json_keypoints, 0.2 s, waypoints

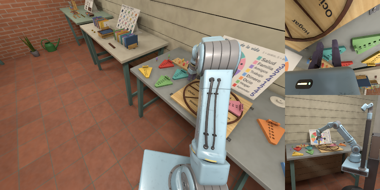R 636 -28 953, 0 -1 -100, -44 90 -1, 23. Base. Camera 16 198 1448, 64 11 -76, 16 -99 0
{"arm": {"points": [635.9, -27.7, 1072.6, 645.7, -47.8, 952.7, 626.5, -9.0, 952.4]}, "base": [0.0, 0.0, 0.000]}

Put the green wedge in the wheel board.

{"arm": {"points": [659.5, 18.8, 1072.6, 671.9, 0.1, 952.7, 647.7, 36.1, 952.5]}}
